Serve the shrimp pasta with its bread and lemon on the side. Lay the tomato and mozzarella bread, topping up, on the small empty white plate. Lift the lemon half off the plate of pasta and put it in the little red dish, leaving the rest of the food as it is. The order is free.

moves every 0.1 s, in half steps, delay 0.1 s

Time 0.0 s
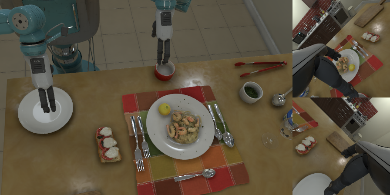C561 R455672346500600500521500402096t515488623i521606624m504606625e379643380 L537665393500600500479500598096t515512623i521394624m504394625e562666460

hold
L503508493500504500500e502498509
L510520481500512500500e506496520
L520538469500520500500
L528552459500528500500
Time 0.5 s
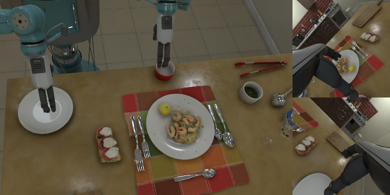C561 R455672346500600500521500402096t515488623i521606624m504606625e379643380 L538668390500600500485500599096t515512623i521394624m504394625e562666462

L530560451500534500500
L528562448498536500500
L528564450498534500500
L529562453498534500500
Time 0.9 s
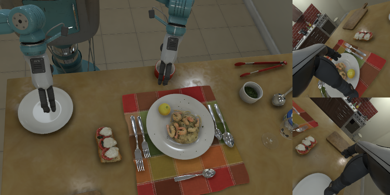C561 R455672346500600500521500402096t515488623i521606624m504606625e379643380 L544680380500600500510500600096t515512623i521394624m504394625e562671463

L530562451500534500500
L530564447500534500500
L526562448498534500500
L523558453498532498500
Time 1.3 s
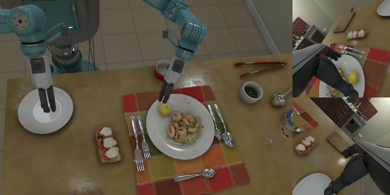C561 R455672346500600500521500402096t515488623i521606624m504606625e379643380 L551694369499600501534500594096t515512623i521394624m504394625e558676456

L519546465498524498500
L513532474500516498500
L507518485500510498500
hold
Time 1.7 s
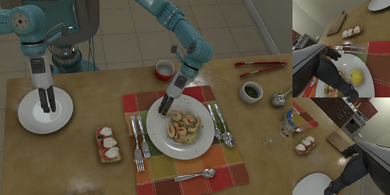C561 R455672346500600500521500402096t515488623i521606624m504606625e379643380 L554703362499600501549500587096t515512623i521394624m504394625e554678447

hold
hold
Lm500502500
Li498500500m500519499
Li496500500m500544485
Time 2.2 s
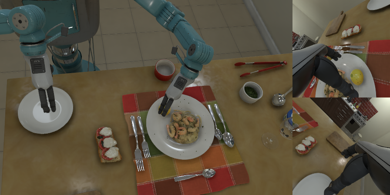C561 R455672346500600500521500402096t515488623i521606624m504606625e379643380 L554703362500600500550500587096t515512623i521394624m504394625e554678446

Li495500500m501556462
Li496500500m502543456
Lm502520467
Lm501505486
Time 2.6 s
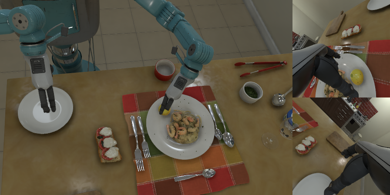C561 R455672346500600500521500402096t515488623i521606624m504606625e379643380 L554703362500600500550500587074t515512623i516395624m505451593e554678446

Lm500502493
Li500503501m500500495
L502514500t500494501i500511501
L502534502t500489501i500516501
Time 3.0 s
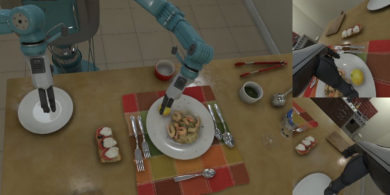C561 R455672346500600500521500402096t515488623i521606624m504606625e379643380 L554703362500600500550500587071t515512623i516395624m506457576e554678446

L500554500t500488501i500514500
L501562496498500502500t500487500i500511500
L501558496t500488500
L502546498t500495500i500506500m500500499
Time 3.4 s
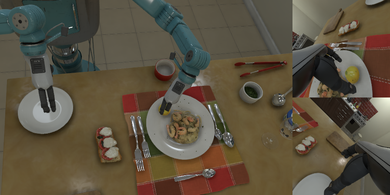C561 R455672346500600500521500402096t515488623i521606624m504606625e379643380 L554713362500600500550500587050t515499624i516413625m506456574e553682448

L502528500t500498500i500501500m500500501
Lt500498500i500502500m500500501
L500502500t500497500i500499500
Lt500499500i500501500
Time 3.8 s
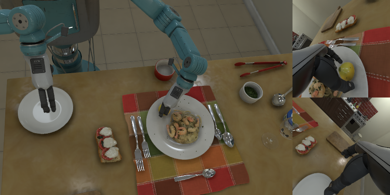C561 R455672346500600500521500402096t515488623i521606624m504606625e379643380 L555719362499600500550501587041t515493624i516417625m506457575e552685449

Lt500495500i500505500m500500499
hold
Lt500495500i500505500
Lt500496500i500505500
Lt500496500i500505500
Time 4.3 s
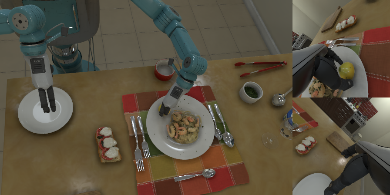C561 R455672346500600500521500402096t515488623i521606624m504606625e379643380 L555719362499600500550501587033t515487624i516422625m506456574e552685449

Lt500496500
Lt500496500i500504500
Lt500495500i500505500
hold
Lt500495500i500506500
Lt500496499i500504499
Lt500493499i500507499m500500497
Lt500492499i500508498
L500486500m500500497
L498462500m500500497
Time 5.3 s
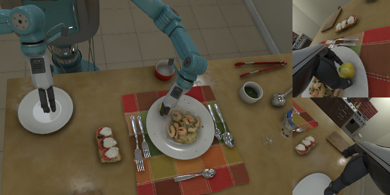C561 R455672346500600500521500402096t515488623i521606624m504606625e379643380 L555719362499600500550501587029t515485624i515426626m506456572e552685449

L497434507i501507499m500500497
L496414520500502500500m500500497
L500424545500512500500m500500497
L503454572500524500500
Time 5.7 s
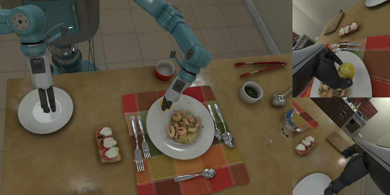C561 R455672346500600500521500402096t515488623i521606624m504606625e379643380 L554707364500600499550501586029t515485624i515426625m506456568e554681449

L505484593502532500500
L506500599502534500500
L507508603502534500500m500499500
L506510607502534500500
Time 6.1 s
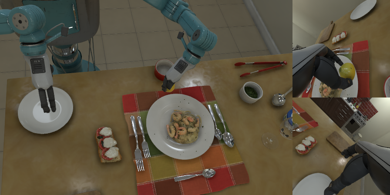C561 R455672346500600500521500402096t515488623i521606624m504606625e379643380 L555701381500600499566500575029t515485624i515426625m506456566e559678462

L507508605502532500500
L506508597502530502500
L504506578502524502500e509438573
L502506555502518500500
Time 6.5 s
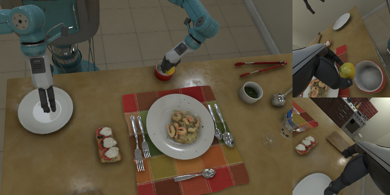C561 R455672346500600500521500402096t515488623i521606624m504606625e379643380 L556703402500600500582500558029t515485624i515426625m506456566e563671480

L502504533502512500500
L499504514
hold
hold
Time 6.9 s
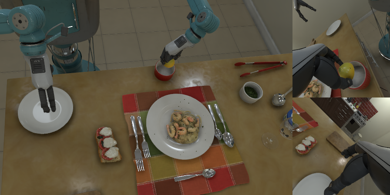C561 R455672346500600500521500402096t515488623i521606624m504606625e379643380 L557703410500600500587500550029t515485624i515426625m506456566e564665487

L500500502
hold
hold
L496518501
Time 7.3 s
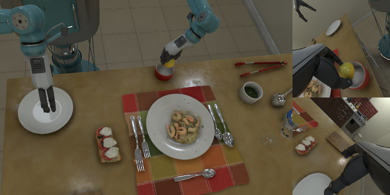C561 R455672346500600500521500402096t515488623i521606624m504606625e379643380 L557704411500600500587500550029t515485624i515426625m506456566e564665487

L492534500
L492544499
L493542497
L494536499498500500500
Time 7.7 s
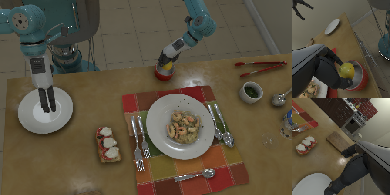C561 R455672346500600500521500402096t515488623i521606624m504606625e379643380 L556709410500600501587500550029t515485624i515426625m506456566e563668488

L500528502
L502516502t500494500i501504500m500501502
Lt500497500i501500500m500501505
Lt500499500i501497500m500500506
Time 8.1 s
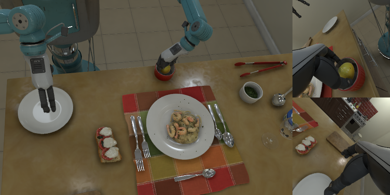C561 R455672346500600500521500402096t515488623i521606624m504606625e379643380 L555716411500600500587500550029t515485624i515426625m506456567e562672488

Li500497500m500500506
hold
hold
hold
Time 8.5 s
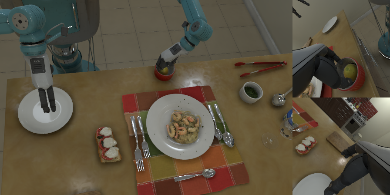C561 R455672346500600500521500402096t515488623i521606624m504606625e379643380 L555715411500600500587500550029t515484625i515422626m506456574e562672488

hold
R480486506 L498476498
R459474515 L497450495t500502500i500498500
R437464521 L487434483t500508500i500492500
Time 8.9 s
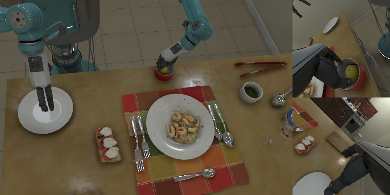C561 R452670347500600500520500402096t515488623i521606624m504606625e377643380 L555712410500600500587500550029t515484624i515422626m506456574e563671488

R424460524 L479430472498502498500t500514500i500487500
R420458526 L468442451494502497500t500517500i500484500e498530445
R417456529e424472514 L455468428493504497500t500513500i500488500
R428462525 L443488412491506496500
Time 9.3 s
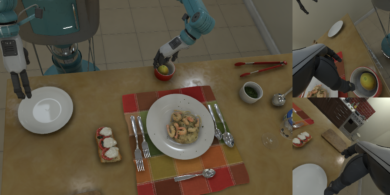C561 R436662353500600499521499402096t515488623i521606624m504606625e364640381 L550700402501600497587500549052t515499625i515407626m506456574e564669482

R448472519e450470519 L440498409489506496500
R471484511 L439506411489506496500t500501500
R489492504 L442510408489506496500
L441510405489506496500
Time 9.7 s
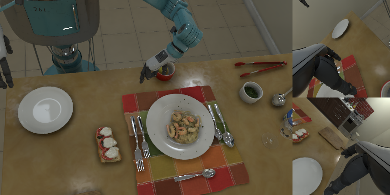C561 R427657356500600499521499402096t515488623i521606624m504606625e353634384 L537700383504599490590500545059t515504625i515403626m506456574e559680462

L436508409489506496500
L437508411489506496500
L442510410489506496500
L442512406489506496500e441504424
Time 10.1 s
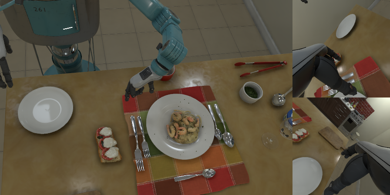C561 R427657356500600500521500402096t515488623i521606624m504606625e353634384 L524702363507598483591501540059t515504625i515403626m506456574e550684444

L439514405489506494500
L439512405487506493500
L441510405487506495500
L442508406489504496500
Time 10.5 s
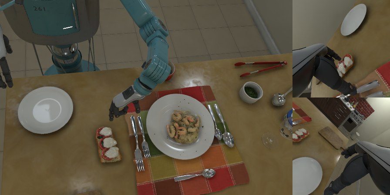C561 R427657356500600500521500402096t515488623i521606624m504606625e353634384 L511704343510596476593500536059t515504625i515403626m506456574e537683427

L446510410491504496500
L455508426491504496500
L467508449492504499500
L483506470494502499500
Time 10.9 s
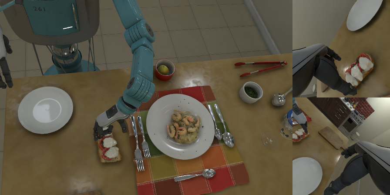C561 R427657356500600500521500402096t515488623i521606624m504606625e353634384 L500705326511595470595499533059t515504625i515403626m506456574e523676414

hold
L500502498
hold
hold
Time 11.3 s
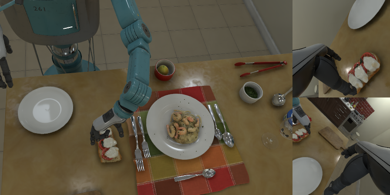C561 R427657356500600500521500402096t515488623i521606624m504606625e353634384 L499706323511594468595500532059t515504625i515403626m506456574e519674412

L500500500
hold
Lt500501500i501498500m500500504
Lt500504499i503496499m499498520
Lt500506499i505493499m498478542
Lt500507499i505493499m498445546
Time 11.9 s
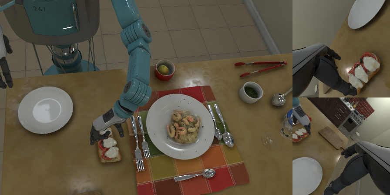C561 R427657356500600500521500402096t515488623i521606624m504606625e353634384 L499706323511594468595500532062t515506624i517400625m506457586e519674412

Lm499446530
Lt500503499m500459510
Lm500480500
hold
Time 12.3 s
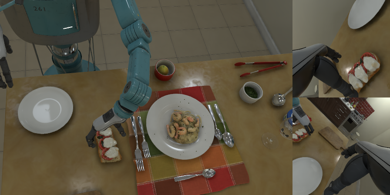C561 R427657356500600500521500402096t515488623i521606624m504606625e353634384 L499706323511594468595500532096t515512623i521396625m504400626e519674412

hold
hold
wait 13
L502526502500498500500t500491502i500504501m500504500
L502552502i500505501m500505500
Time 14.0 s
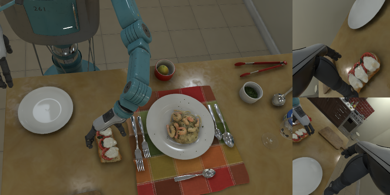C561 R427657356500600500521500402096t515488623i521606624m504606625e353634384 L499706323511594468595500532096t515512623i521396625m504393626e519674412

L502572500500496500500i500503500
L501574496500496500500i500499499m500504500
L500562498m500504500
L500540498m500504500
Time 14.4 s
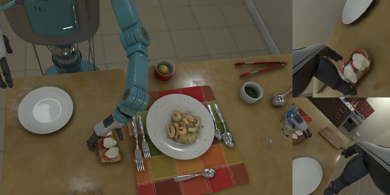C561 R427657356500600500521500402096t515488623i521606624m504606625e353634384 L499719323512594468594500534087t515504625i521405627m504398626e518680414

L500520500t500498500i500493498m500499500
Lt500493501i500496499m500501500
L500500500t500501500i501496498m500501500
Lt500499500i501501499m500505500
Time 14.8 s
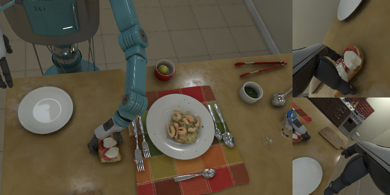C561 R427657356500600500521500402096t515488623i521606624m504606625e353634384 L499724323512594468594500534085t515502625i520403627m504401626e517682414

Lt500495499i501505499m500510500
Lt500491499m500512500
Lt500491500m500512500
Lt500496500i500506499m500505500
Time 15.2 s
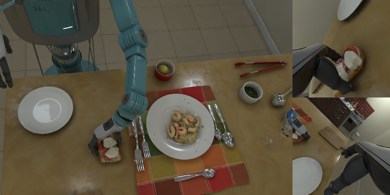C561 R427657356500600500521500402096t515488623i521606624m504606625e353634384 L499724323512594468594500534072t515496625i521407627m504410626e517682414

Lt500496500i500509499m500505500
Li500509500
Li500504500
Lt500499500m500501499
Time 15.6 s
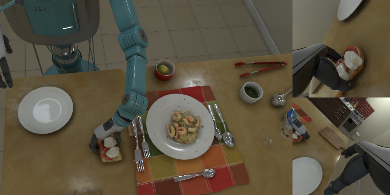C561 R427657356500600500521500402096t515488623i521606624m504606625e353634384 L499724323512594468594500534062t515492624i521415625m504415626e517682414

Lt500494500i500503500m500503499
Lt500490500i500506500m500504499
L500498500t500489500i500507500
L498480500t500490499i500507499m500505499
L496454499t500490499i500507499m500506499
L489426504
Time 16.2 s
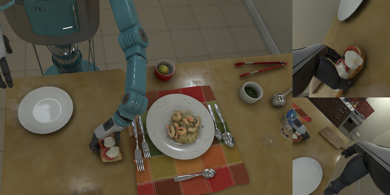C561 R427657356500600500521500402096t515488623i521606624m504606625e353634384 L499723323512594468594500535055t515488625i521419626m504416625e517682414

L479412514t500494500i500504500m500505500
L454428528t500496500i500503500
L429458540t500497500i500502500
L415486543t500497500
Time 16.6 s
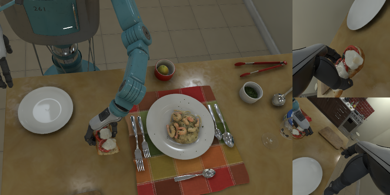C561 R427657356500600500521500402096t515488623i521606624m504606625e353634384 L494707326512594468594500535053t515487625i521420625m504418625e520680414

L411498542t500497500i500501500m500503500e496526509
L410502546500502502500t500498500
L410504548
L409502550502502500500i500501500
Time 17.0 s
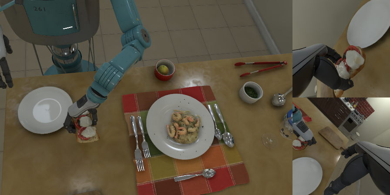C561 R427657356500600500521500402096t515488623i521606624m504606625e353634384 L476706335512594468594500534054t515489625i521420625m504419625e520686417

L410500548502502500500m500502500
L410504548t500497500
L408508546
L416510545500502500500i500501500
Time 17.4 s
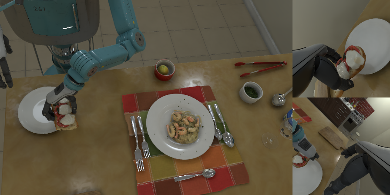C561 R427657356500600500521500402096t515488623i521606624m504606625e353634384 L456706346512594468594500534055t516489625i521419625m504418626e514690417

L427510541
L445508530
L464506520
L482504509
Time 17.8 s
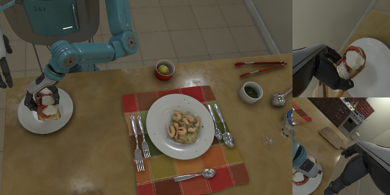C561 R427657356500600500521500402096t515488623i521606624m504606625e353634384 L441708354512594468594500533056t516490625i521419625m504418626e508694416

hold
hold
hold
L502520500
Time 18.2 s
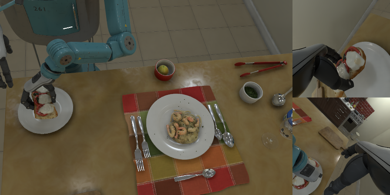C561 R427657356500600500521500402096t515488623i521606624m504606625e353634384 L439709355512594468594500533056t516490625i521419625m504418626e506694416

L502540498500502502500
L500552498
L498550500
L500542500
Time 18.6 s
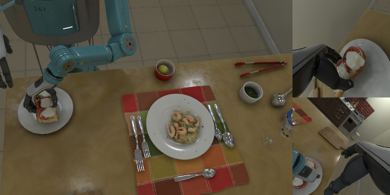C561 R427657356500600500521500402096t515488623i521606624m504606625e353634384 L439717355510594468595500532056t516490625i521419625m504418626e507697419

L502534498t499497500i500501500
L502520500t499501500i500497500m500498500
Lt499507500i500491500m500492500
Lt500511500i500486500m500487500
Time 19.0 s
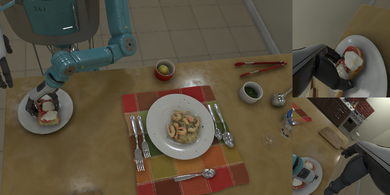C561 R427657356500600500521500402096t515488623i521606624m504606625e353634384 L439723355510594467595501532058t515491625i521418625m504417626e507700421

L500502500t500510500i500487500m500489500
Li500490499m500493499
hold
Li500498500
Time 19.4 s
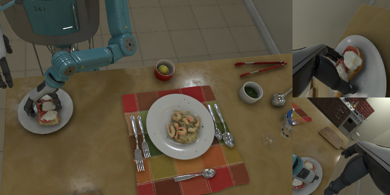C561 R427657356500600500521500402096t515488623i521606624m504606625e353634384 L439723355510594468595501532082t515502625i521403625m504405625e507701421

Li500502500
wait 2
L500480500
L502458500
L508436501
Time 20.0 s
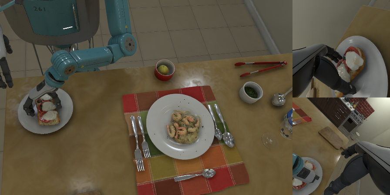C561 R427657356500600500521500402096t515488623i521606624m504606625e353634384 L439720355510594468595500532082t515502625i521405625m504404625e507700420

L514422503
L517418505
L517426507
L513444507
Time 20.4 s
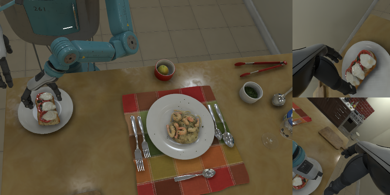C561 R427657356500600500521500402096t515488623i521606624m504606625e353634384 L442705356510594467595501532082t515502625i521405625m504404625e509693416

L509462504
L506482503
L502494500
hold
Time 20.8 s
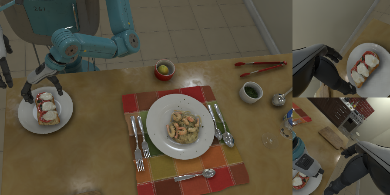C561 R427657356500600500521500402096t515488623i521606624m504606625e353634384 L444698357510594468595500532082t515502625i521405625m504404625e510689414

hold
hold
hold
hold
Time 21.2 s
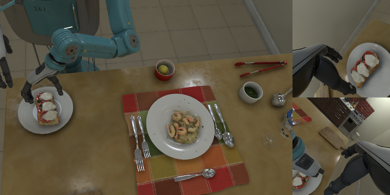C561 R427657356500600500521500402096t515488623i521606624m504606625e353634384 L444698356510594468595500532082t515502625i521405625m504404625e510689414

hold
hold
hold
hold
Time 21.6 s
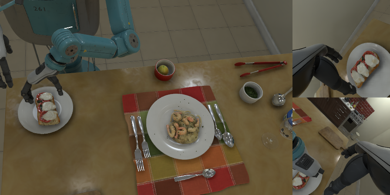C561 R427657356500600500521500402096t515488623i521606624m504606625e353634384 L444698356510594468595500532082t515502625i521405625m504404625e510689414

done
